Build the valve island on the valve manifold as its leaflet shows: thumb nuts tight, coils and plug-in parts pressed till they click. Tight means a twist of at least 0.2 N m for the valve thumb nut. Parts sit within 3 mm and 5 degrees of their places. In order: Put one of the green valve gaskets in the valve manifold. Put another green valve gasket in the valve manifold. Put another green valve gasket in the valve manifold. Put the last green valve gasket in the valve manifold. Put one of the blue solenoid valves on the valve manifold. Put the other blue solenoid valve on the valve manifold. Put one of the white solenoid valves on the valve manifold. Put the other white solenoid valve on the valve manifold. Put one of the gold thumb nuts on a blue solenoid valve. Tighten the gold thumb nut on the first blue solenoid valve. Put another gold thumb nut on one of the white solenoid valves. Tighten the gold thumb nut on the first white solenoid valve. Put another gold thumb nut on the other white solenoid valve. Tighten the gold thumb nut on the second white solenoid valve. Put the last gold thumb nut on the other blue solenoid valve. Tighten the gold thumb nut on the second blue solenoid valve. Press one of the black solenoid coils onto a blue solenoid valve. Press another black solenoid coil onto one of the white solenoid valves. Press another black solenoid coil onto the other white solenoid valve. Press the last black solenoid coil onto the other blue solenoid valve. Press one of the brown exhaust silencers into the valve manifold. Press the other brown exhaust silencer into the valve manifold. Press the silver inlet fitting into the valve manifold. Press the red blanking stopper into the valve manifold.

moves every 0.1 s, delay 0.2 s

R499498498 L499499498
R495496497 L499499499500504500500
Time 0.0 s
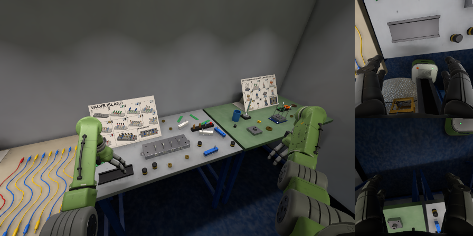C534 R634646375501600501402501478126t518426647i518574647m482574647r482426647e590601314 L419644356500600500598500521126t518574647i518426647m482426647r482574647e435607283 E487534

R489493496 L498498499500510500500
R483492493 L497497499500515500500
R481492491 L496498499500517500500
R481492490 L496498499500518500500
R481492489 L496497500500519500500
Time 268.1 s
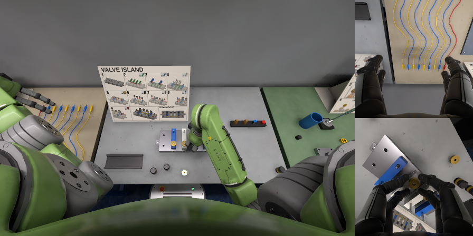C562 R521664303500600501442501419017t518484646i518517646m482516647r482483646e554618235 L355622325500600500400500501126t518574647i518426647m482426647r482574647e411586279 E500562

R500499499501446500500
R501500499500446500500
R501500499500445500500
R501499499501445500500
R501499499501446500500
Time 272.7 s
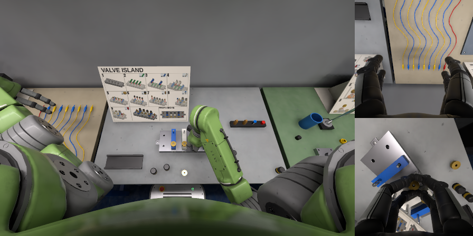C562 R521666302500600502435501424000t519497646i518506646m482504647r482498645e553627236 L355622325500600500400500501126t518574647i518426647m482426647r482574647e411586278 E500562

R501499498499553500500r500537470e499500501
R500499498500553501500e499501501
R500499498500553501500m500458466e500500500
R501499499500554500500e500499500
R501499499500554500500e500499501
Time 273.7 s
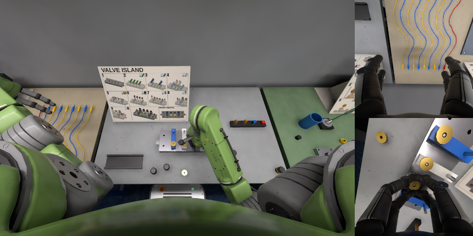C562 R521666303501600499461501592000t519497646i518506646m482506648r482500644e553627236 L355622325500600500400500501126t518574647i518426647m482426647r482574647e411586278 E500562

R501499499500530500500
R501499499500513500500m500456464
hold
Rt500524485i500466477m500461472r500530479
R501499499500500500500t500521488i500470481m500465477r500526483
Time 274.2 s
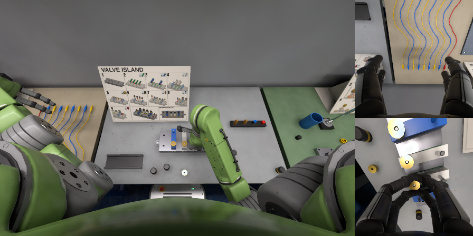C562 R521666302501600499524501597000t519497646i518506646m482508648r482500644e552629237 L355622325500600500400500501126t518574647i518426647m482426647r482574647e411585278 E500562

Rt500518489i500473483m500468479r500523485
R501498499500499500500t499506495i500487492m500483489r500508494
R501497499501494500500t499492500i500504499m500501497r500490501
R501496499501489500500t499487501i500510501m500508499r500484503
R501497498500477500500m500512501r500484503
R501499498500460500500t500494501i500508501m500510501r500487503
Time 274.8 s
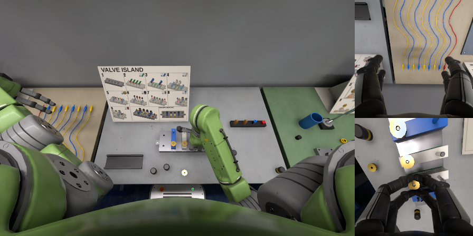C562 R521665303501600499518500598000t518492645i518508645m482506645r482496643e552629237 L355622325500600500400500501126t518574647i518426647m482426647r482574647e411585278 E500562

R501499499500449500500i500503500m500504500r500495501
R501500499500446500500i500501500m500501500r500499500
R501500499500445500500r500501500
R501500499500445500500m500499500
R501500500500446500500r500501500
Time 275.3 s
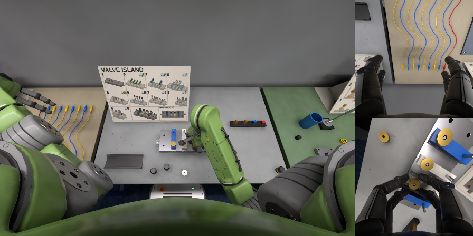C562 R521665302501600500449501586017t518483647i518517646m482517646r482482647e553625236 L355622325500600500400500501126t518574647i518426647m482426647r482574647e411585278 E500562

R501499499500446500500
R501499499501445500500
R501500499501445500500
R501500499500446500500e500498500
R501499499500446500500e500502501
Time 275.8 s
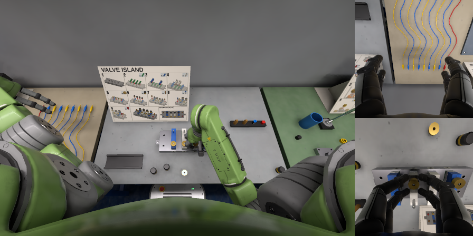C562 R521665303501600501401501488018t518483647i518517646m482516646r482483647e554619235 L355622325500600500400500501126t518574647i518426647m482426647r482574647e411585278 E500562

R501499499500445500500
R501499499500445500500
R501500499501446500500
R501500499501446500500
R501500499500445500500
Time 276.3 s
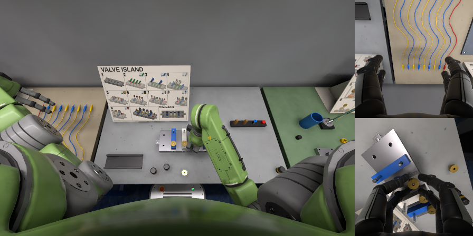C562 R521664302499600501460501408018t518483647i518517646m482516646r482483647e554616235 L355621325500600500400500501126t518574647i518426647m482426647r482574647e411585278 E500562

R501500499500445500500
R501499499500446500500
R501499499501446500500
R501500499501445500500
R501499499500445500500
